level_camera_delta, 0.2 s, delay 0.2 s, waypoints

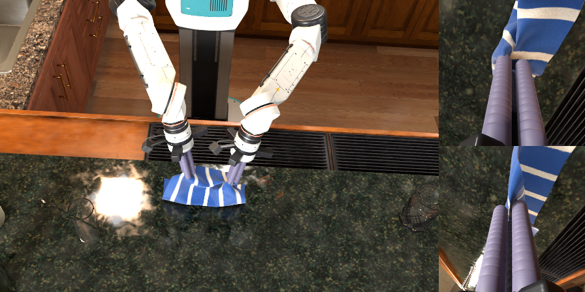R -28 1092 741, 21 95 -25, -80 31 51, 8. L 96 1121 744, -22 95 -23, -51 9 85, 8. Camera 1218, 4 79 61, 100 -5 0

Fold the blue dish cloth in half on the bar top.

R490550520507499499497 L495540495508502494496
